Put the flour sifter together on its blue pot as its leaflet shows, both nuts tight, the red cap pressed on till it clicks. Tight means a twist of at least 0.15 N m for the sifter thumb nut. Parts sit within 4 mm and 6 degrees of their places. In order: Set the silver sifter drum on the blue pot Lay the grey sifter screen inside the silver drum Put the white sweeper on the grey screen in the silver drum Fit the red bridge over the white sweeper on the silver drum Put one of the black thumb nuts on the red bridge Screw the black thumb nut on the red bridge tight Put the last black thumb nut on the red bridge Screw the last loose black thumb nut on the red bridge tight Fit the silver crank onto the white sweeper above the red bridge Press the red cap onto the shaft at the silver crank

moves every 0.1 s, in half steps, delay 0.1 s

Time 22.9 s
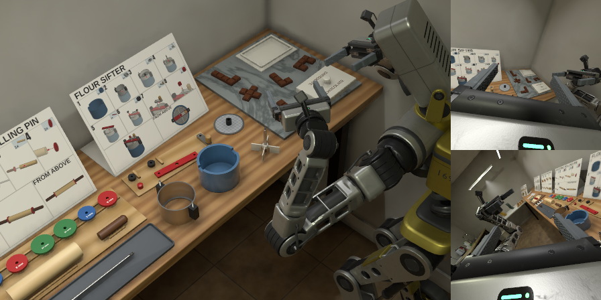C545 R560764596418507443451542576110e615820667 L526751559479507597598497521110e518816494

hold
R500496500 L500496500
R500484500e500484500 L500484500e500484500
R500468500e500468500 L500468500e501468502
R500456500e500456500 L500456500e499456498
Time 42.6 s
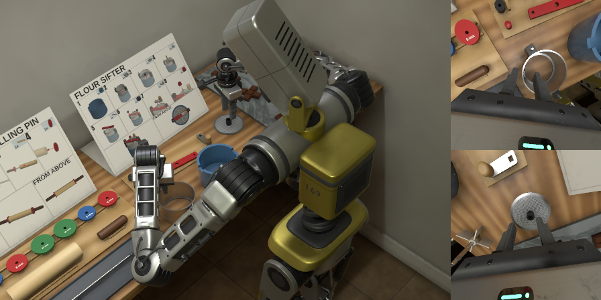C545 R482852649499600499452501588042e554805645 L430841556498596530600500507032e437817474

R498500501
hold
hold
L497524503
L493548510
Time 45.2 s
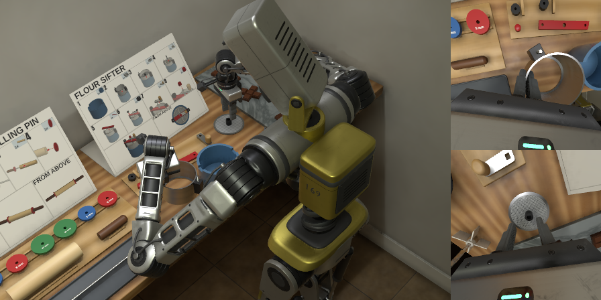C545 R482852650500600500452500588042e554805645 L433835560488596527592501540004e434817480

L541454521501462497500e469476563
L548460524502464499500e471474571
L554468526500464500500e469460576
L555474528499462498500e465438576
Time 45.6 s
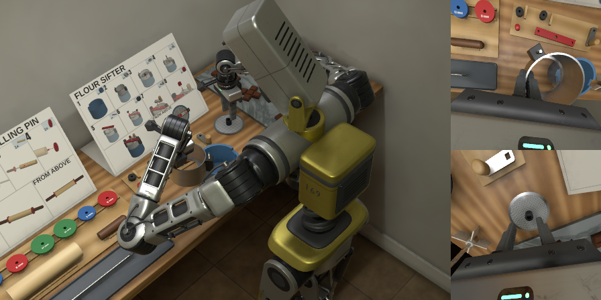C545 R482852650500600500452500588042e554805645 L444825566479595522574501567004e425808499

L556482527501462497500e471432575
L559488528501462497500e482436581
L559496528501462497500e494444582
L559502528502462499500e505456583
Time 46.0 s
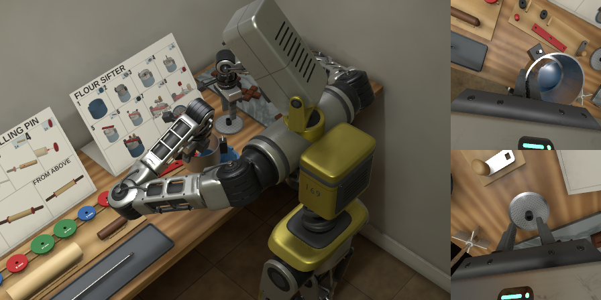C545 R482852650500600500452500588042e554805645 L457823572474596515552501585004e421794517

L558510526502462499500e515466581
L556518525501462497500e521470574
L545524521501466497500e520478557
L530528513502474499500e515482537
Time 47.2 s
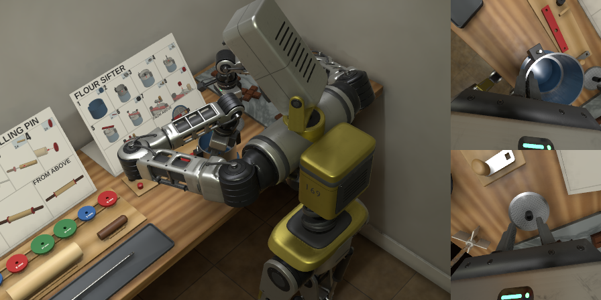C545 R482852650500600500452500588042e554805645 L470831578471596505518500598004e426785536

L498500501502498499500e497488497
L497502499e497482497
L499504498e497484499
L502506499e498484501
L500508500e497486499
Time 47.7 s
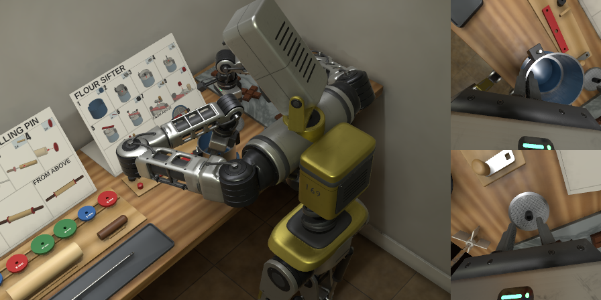C545 R482852650500600500452500588042e554805645 L470832578471596505517500598004e425783536

L500508500e497486499
L500510500e497490499
L500510500e500496500
L501508502e501496502
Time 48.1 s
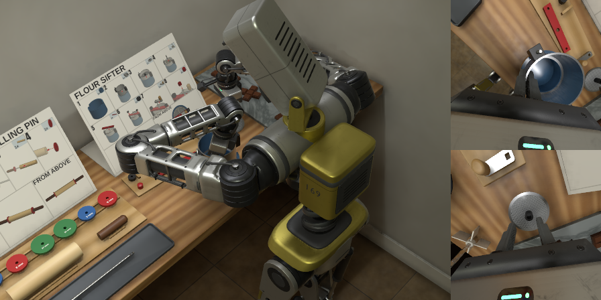C545 R482852650500600500452500588042e554805645 L470834577471596505517500598004e425780536

L500508500
L500510500
L500510500
L500508500
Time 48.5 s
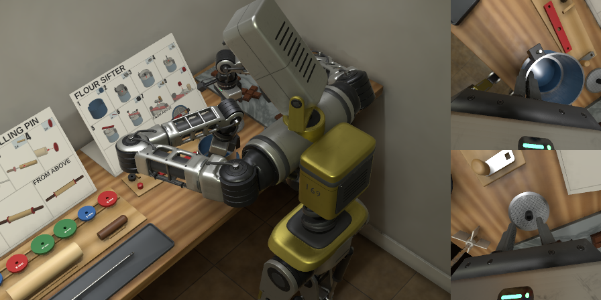C545 R482852650500600500452500588042e554805645 L470837578471596505517500598004e425780536

L502508499
L502510499
L500510500
L501510502
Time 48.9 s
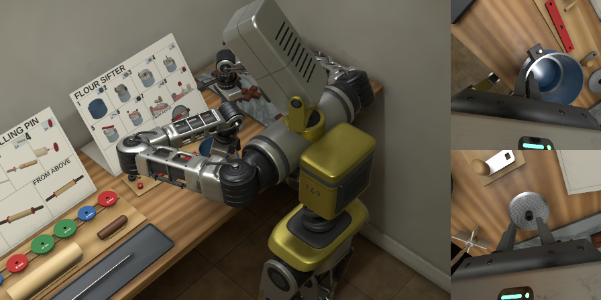C545 R482852650500600500452500588042e554805645 L470839577471596505517500598004e425782536

L501506502
L500502500
hold
hold
L500500500500500500518
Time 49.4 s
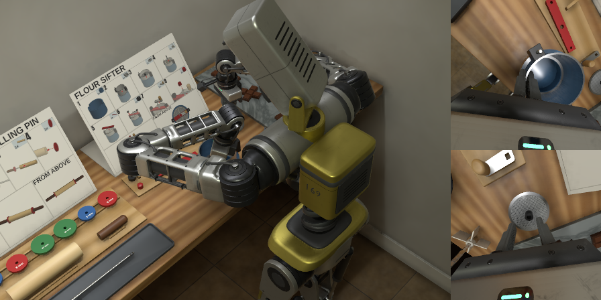C545 R482852650500600500452500588042e554805645 L470841578471596505517500598004e425783536

hold
hold
hold
R500504500
R497522503
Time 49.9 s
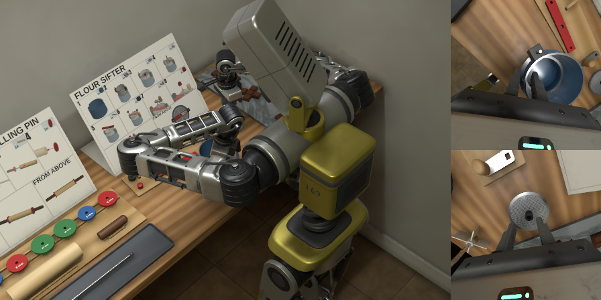C545 R482852650500600500452500588042e554805645 L470841578471596505517500598022e425782536

R495542509
R495546509
R498538505500502500500
R498526501
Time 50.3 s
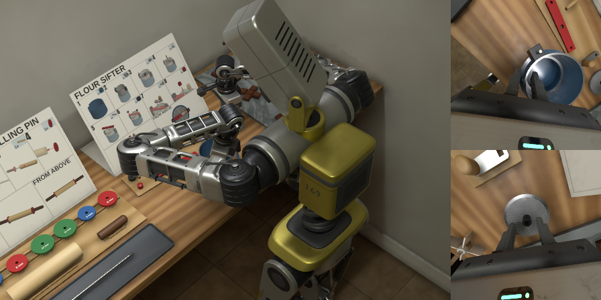C545 R481860651500600500452500588042e553807644 L470841578471596505517500598022e425783536

R500516500
R500508500
hold
hold
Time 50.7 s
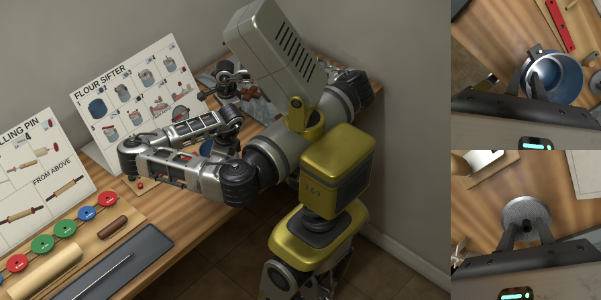C545 R481864651500600500453500588042e553808643 L470841578471596505517500598022e425783536

R500500500500500500460
R500500500500500500460
R500500500500500500479
hold
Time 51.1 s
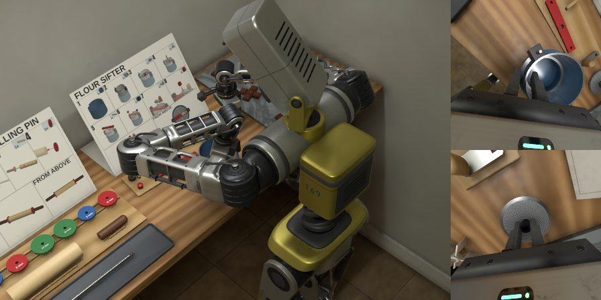C545 R481864651500600500453500588018e553808643 L470841578471596505517500598022e425783536

L500498500
L500486500500506500500
L500474500500516500500
L499470503501526502500
L495470504501532502500
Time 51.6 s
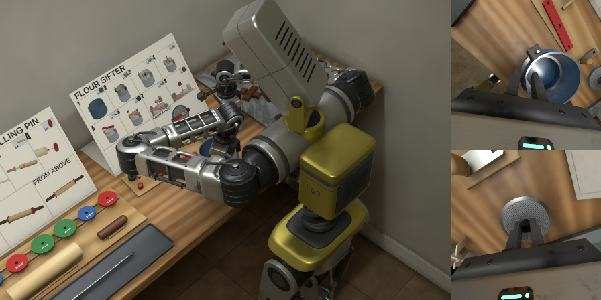C545 R481864651500600500453500588018e553808643 L470838578472596507523500597022e425781535

L493470503500536500500
L488472503500538500500
L485474505501538502500
L481476507501536502500
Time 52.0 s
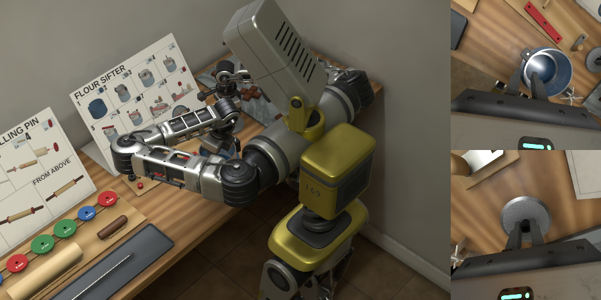C545 R481864651500600500453500588018e553808643 L468831578474595515548500588022e422776531

L479480507500536500500
L477484506500538500520
L474488505501538502500
L472492506501536502500
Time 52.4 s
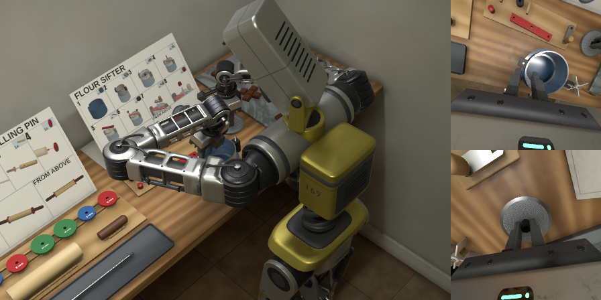C545 R481864651500600500453500588018e553808643 L464826580479595522571500570037e419773523

L472494506502536499500
R500496500 L472496506502538499500e491496451
R500474500 L472498506501538502500e494492459
R500450496 L472500506501538502500
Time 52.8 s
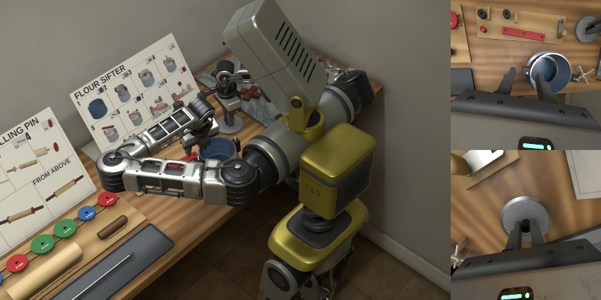C545 R481864651500600500453500588018e553808643 L458825581486595528588499547042e417772513

R496432478 L472502506500536500500
R493422457 L474504505500536500500
R492422440 L472504506503538501500
R491428427e476460511 L474504505503538501500
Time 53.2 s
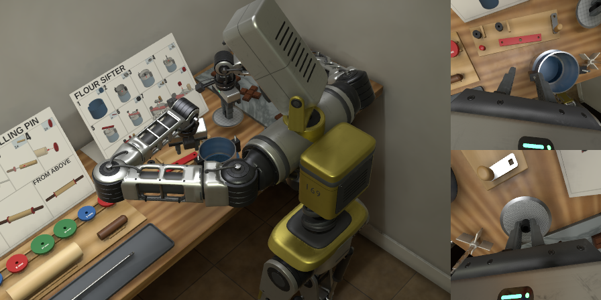C545 R480850646500600500453499588018e552804645 L452825583494595531598500521042e416772505

R487436420e474444514 L473506504500538500500
R490440416e468434512 L473508504500538500500
R490444412e464430508 L474510505502536499500
R489448410e458436500 L473510504503536501500
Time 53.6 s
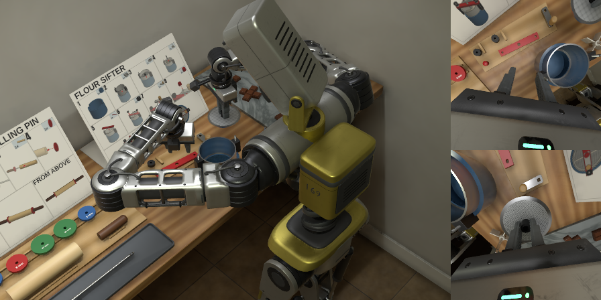C545 R478835629500600501453499588018e546793648 L446827584503595533600500491042e416773499

R488452407e455444492 L473510504501538502500
R487458405e448462482 L476510505500538500500
R487470405e442464474 L478512504500538500500
R488484407e445466472 L475514503502538499500
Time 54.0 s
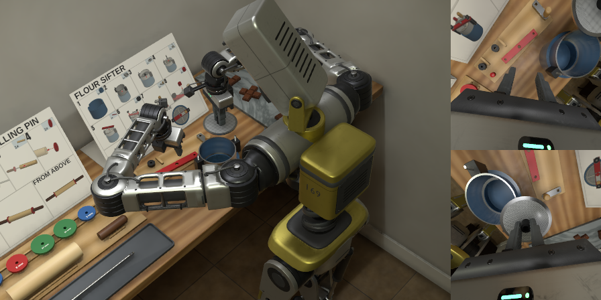C545 R476824609500600500453500588018e536781646 L440829585512594531593500464042e416775498

R490508425e458486475 L475514503502538499500
R494528448e471510480 L478516501501536502500
R497538475 L484516503501530502500
R498538492 L489514501500524500500
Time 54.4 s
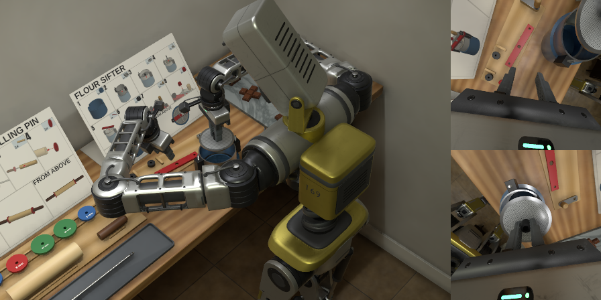C545 R473825592500600500453500588018e526778640 L435832585521594527579500439042e416777499

R499528498 L496508500500514500500
R500518500 L498506501500508500500
R501508502
hold
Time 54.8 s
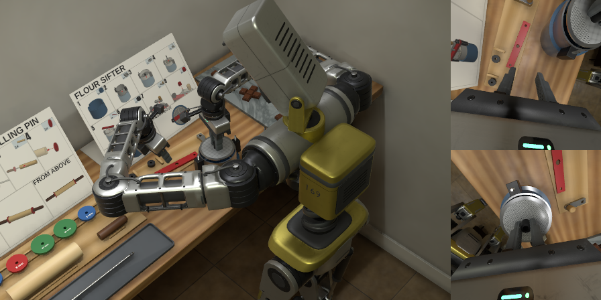C545 R473832591500600500453500588018e526782640 L433835585524594524571500429042e416779500

hold
hold
R500502500
R499504498
R499506498
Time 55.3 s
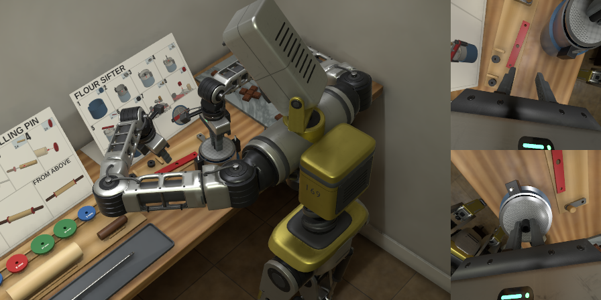C545 R473832591500600500453500588018e526782640 L433835586524594524571500429042e416779500

R500508500
R500510500
R500512500
R500512500
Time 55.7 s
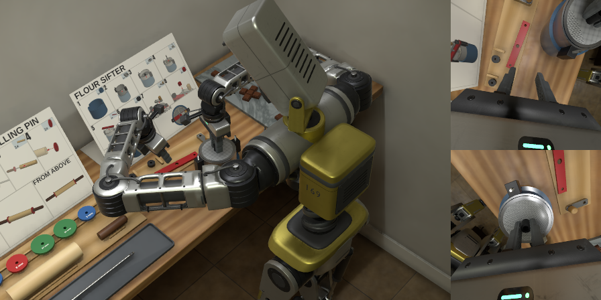C545 R473834591500600500453500588018e526783640 L433835586524594524571500429042e416779500

R500510500
R500510500
R500510500
R500510500
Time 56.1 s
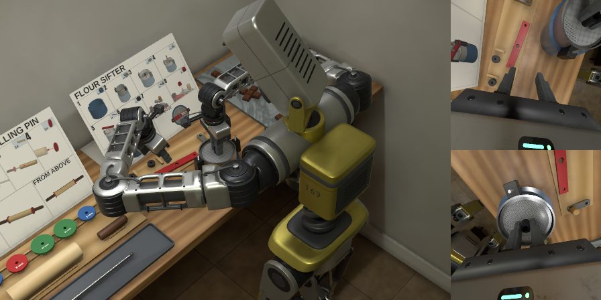C545 R473837591500600500453500588018e526784640 L433835586524594524571500429042e416779500

R500510500
R500510500
R500510500
R500510500
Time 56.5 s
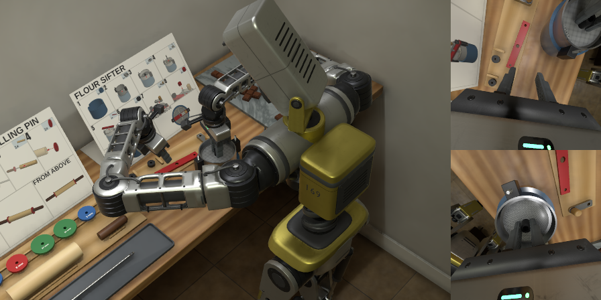C545 R473839591500600500453500588018e526785640 L433835586524594524571500429042e416779500

R500510500
R500510500
R500510500
R500510500
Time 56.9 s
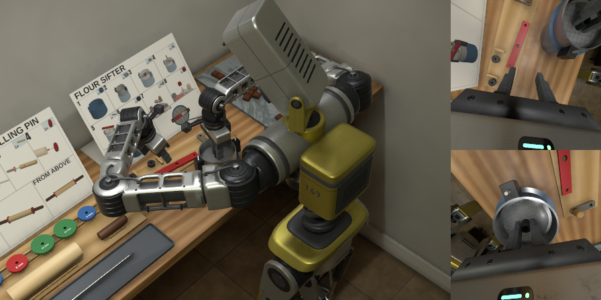C545 R473841591500600500453500588018e527786640 L433835586524594524571500429042e416779500

R500510500
R500510500
R500510500
R500510500
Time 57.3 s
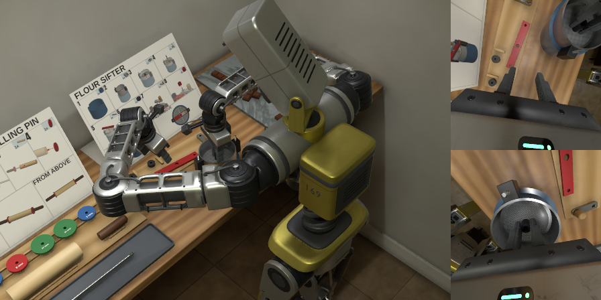C545 R473844591500600500453500588018e527788639 L433835586524594524571500429042e416779500

R500510500
R500510500
R500510500
R500510500
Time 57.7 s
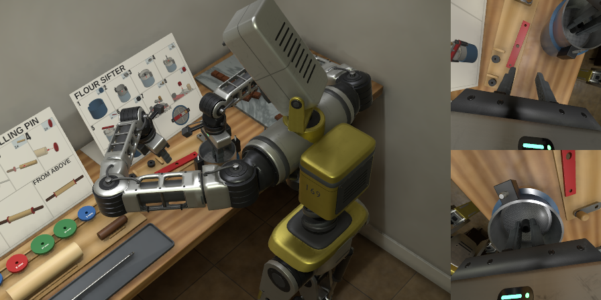C545 R473846591500600500453500588018e527789639 L433835586524594524571500429042e416779500

R500510500
R500510500
R500512500
R500512500
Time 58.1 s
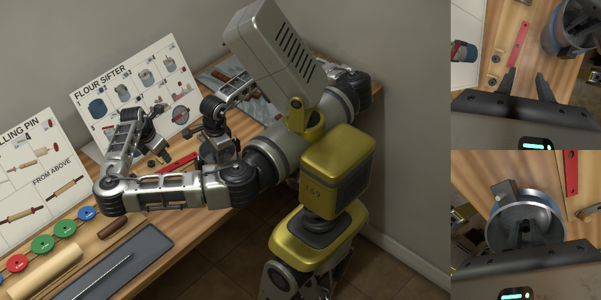C545 R473848591500600500453500588018e527790639 L433835586524594524571500429042e416779500

R500510500
R500506500
hold
hold
R500500500
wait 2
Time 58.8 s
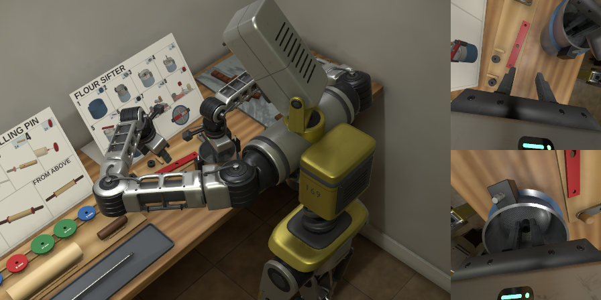C545 R473850591500600500453500588018e527791639 L433835586524594524571500429042e416779500

hold
R500500500500500500515
R500500500500500500514
hold
hold
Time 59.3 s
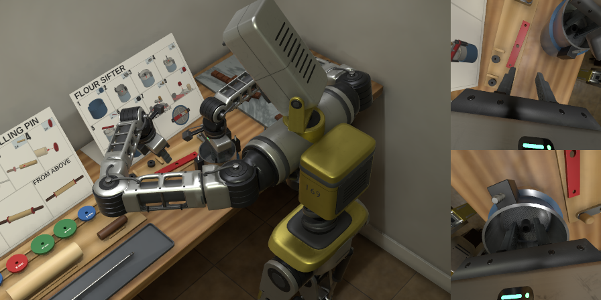C545 R473850591500600500453500588032e527791639 L433835586524594524571500429042e416779500

R500490500
R500468500
R501448502
R502440499
R509442505499498503506
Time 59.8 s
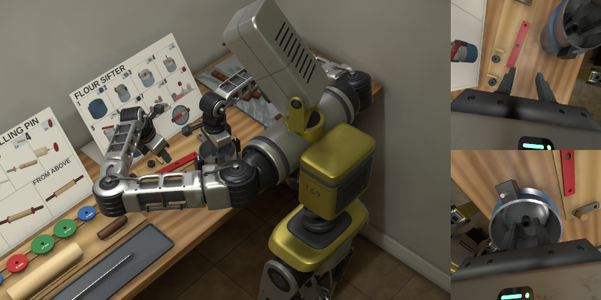C545 R473843591500600500453500588032e527788639 L433835586524594524571500429042e416779500

R526452519496496506500
R546462534493496510500 L500500500
R564470548492496512500
R574476556491494513500
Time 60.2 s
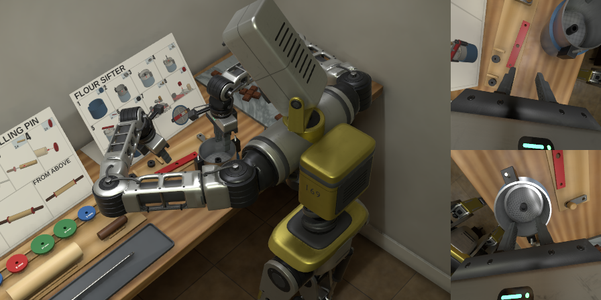C545 R479832595495600497451500587038e535783645 L433835585524594524571500429042e416779500

R580486558491494513500
R581494557491494513500
R581502555491494513500
R573510552492494512500
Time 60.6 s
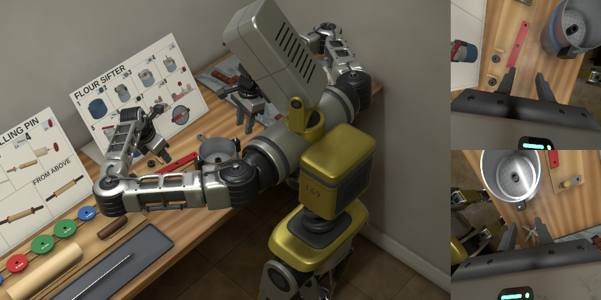C545 R498828609483598489446500584038e572783654 L433835586524594524571500429042e416779500

R554522541493496510500
R534526526494498507500
R517522512497498503500
R506514504
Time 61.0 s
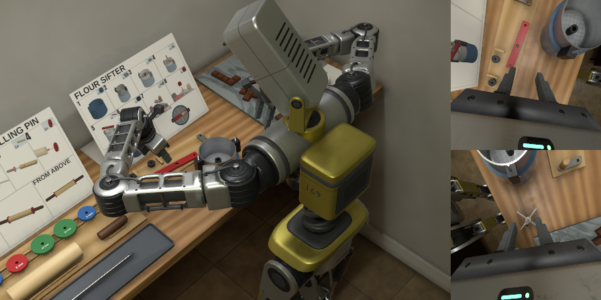C545 R509832617477596484444500583038e589783651 L433835585524594524571500429042e416779500

R501506502500500500500
hold
hold
R500524500
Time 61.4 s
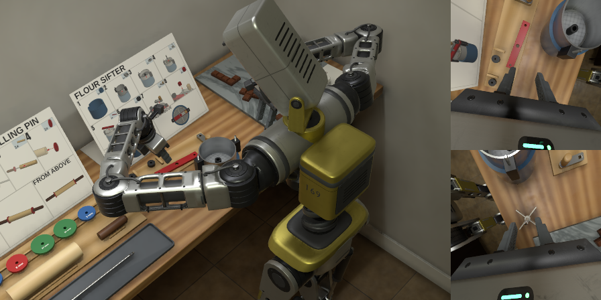C545 R509834617476596484444500583038e590784650 L433835585524594524571500429042e416779500

R501546497
R501554497
R502552499
R500544500500502500500
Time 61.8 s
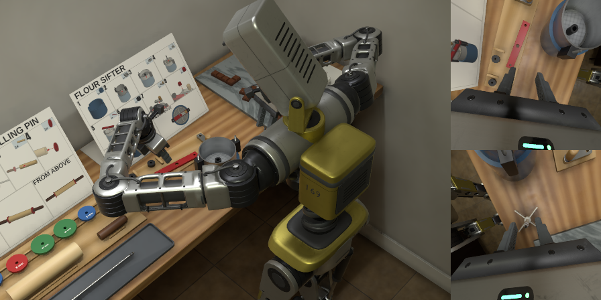C545 R510842617476596484444500583038e590787650 L433835585524594524571500429042e416779500

R500532500
R500520500
R502514499
hold
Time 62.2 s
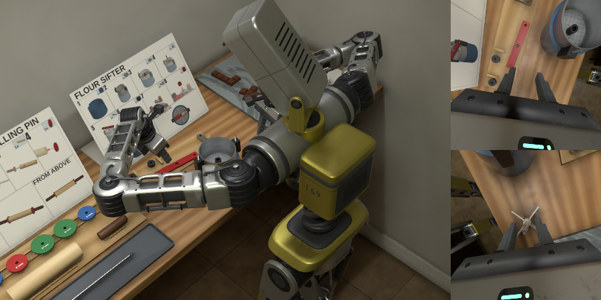C545 R510850617476596484444500583038e590790649 L433835585524594524571500429042e416779500

R500502500
hold
hold
R500500500500500500462
hold
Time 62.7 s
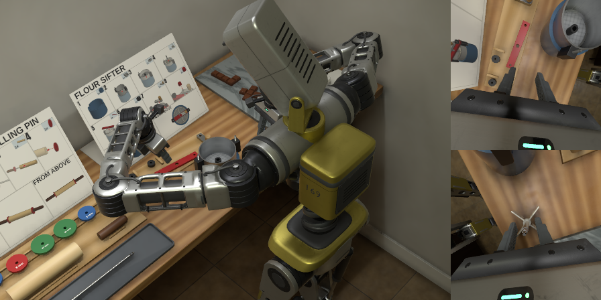C545 R510851617476596484444500583037e590790649 L433835585524594524571500429042e416779500

hold
hold
R500496500
R500472500e502484504
R500444500e503472505
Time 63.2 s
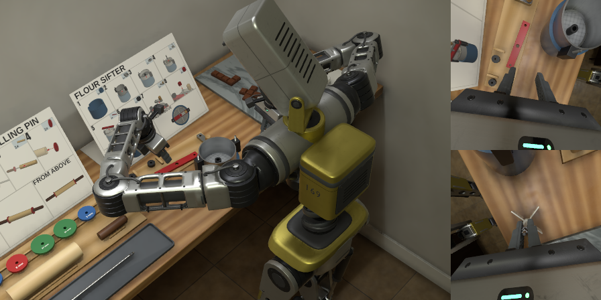C545 R510851617476596484444500583009e590790649 L433835585524594524571500429042e416779500

R497420499500506500500
R495404498500516500500
R486400493500524500500
R475404483500530500500
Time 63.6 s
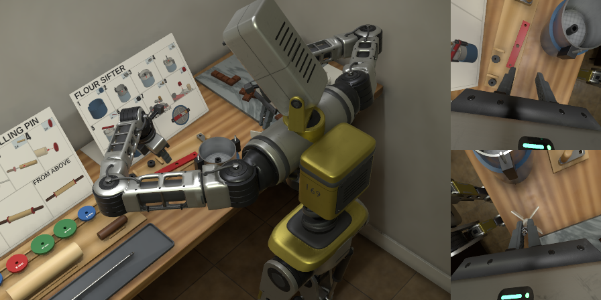C545 R509834617475596486449500586009e590784651 L433835585524594524571500429042e416778500

R458414471500532500500
R443426462500532500500e405466518
R431442455500534500500
R426458448500534500500
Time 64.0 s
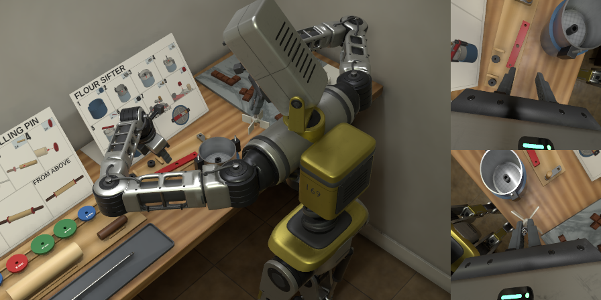C545 R501815611472596492471500596009e575777654 L433835585524594524571500429042e416779500

R419474445499534503500
R419488443499534503500
R422502446501532502500
R431514450501528502500
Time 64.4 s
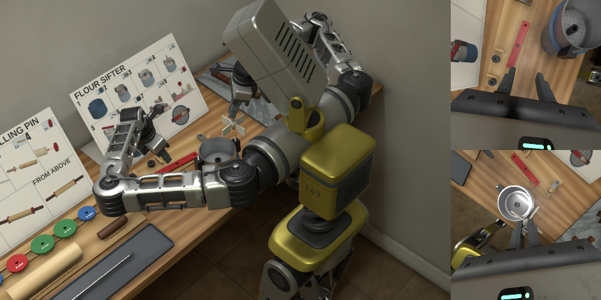C545 R483808599471596499497500600009e547771651 L433835586524594524571500429042e416779500

R454528468500518500500
R478540486498510501500
R494556496
R499566498
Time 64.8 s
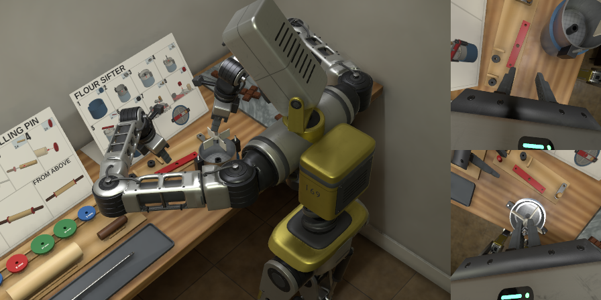C545 R473814591471596504512500599009e533773645 L433835585524594524571500429042e416779500

R500560500
R501544502
R503528501
R502518499e499502498
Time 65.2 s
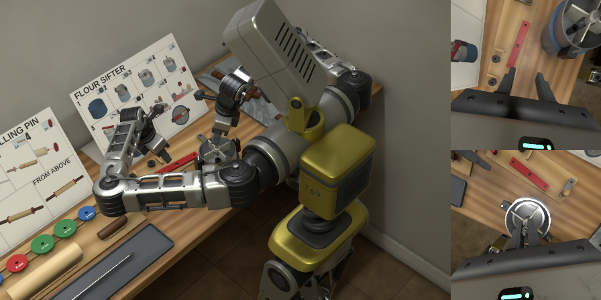C545 R472827591471596503512500599009e534780645 L433835585524594524571500429042e416779500

R500508500
hold
hold
hold
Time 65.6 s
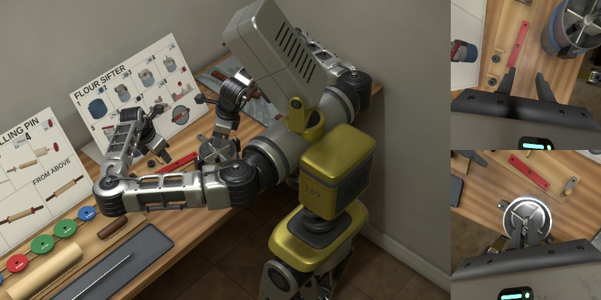C545 R472829591471596503512500599009e534780645 L433835585524594524571500429042e416779500

R500500500500502500500
R500502500
R499506498
R497508499
R500510500
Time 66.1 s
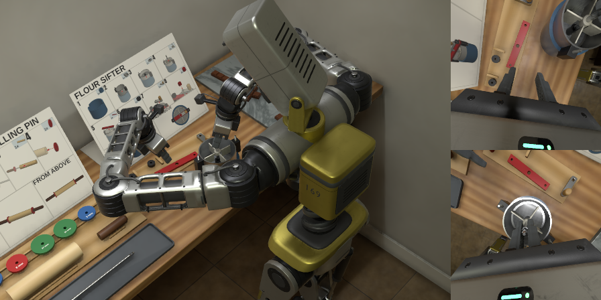C545 R472830591471596503513500599009e534780645 L433835585524594524571500429042e416779500

R500510500
R500510500
R500510500
R502512499
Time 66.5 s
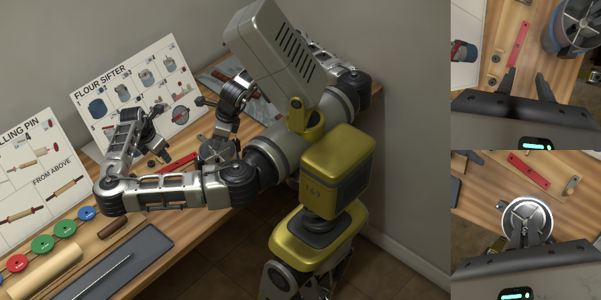C545 R472832591471596503513501599009e534782645 L433835585524594524571500429042e416779500

R502512499
R500510500
R500510500
R500508500
